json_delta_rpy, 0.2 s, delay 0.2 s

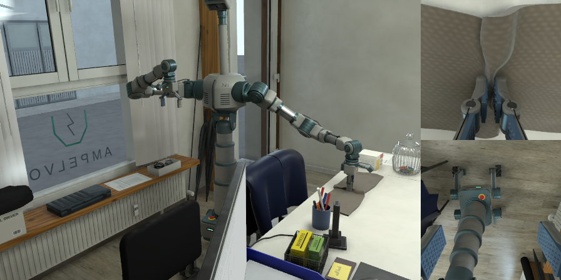R 361 -129 1174, 0 0 -100, 0 -100 0, 96. L 99 768 762, -1 0 -100, 99 -14 0, 5. Base. Camera 1949 1033 1539, -83 -48 -27, -49 87 -4

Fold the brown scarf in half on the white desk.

{"left": {"position": {"x": 4.2, "y": 0.2, "z": 23.0}, "grip": 0.00}}
